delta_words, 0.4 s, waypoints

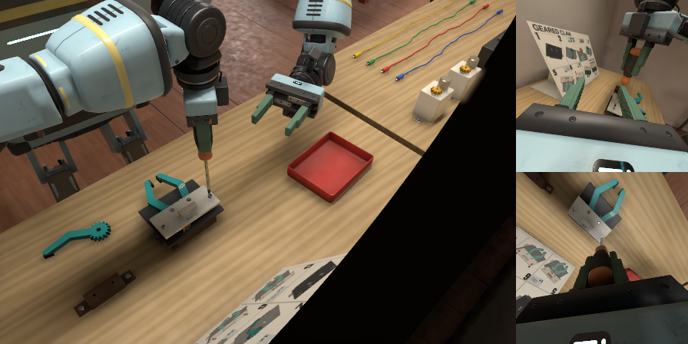R -85 474 515, 0 100 -1, -16 1 99, 29. L 38 491 580, -48 0 -88, -88 1 48, 60. Base. Camera 688, 1 74 68, 100 -2 0

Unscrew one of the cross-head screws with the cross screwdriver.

R right 1 near 2 cw 48 close 29 L right 0
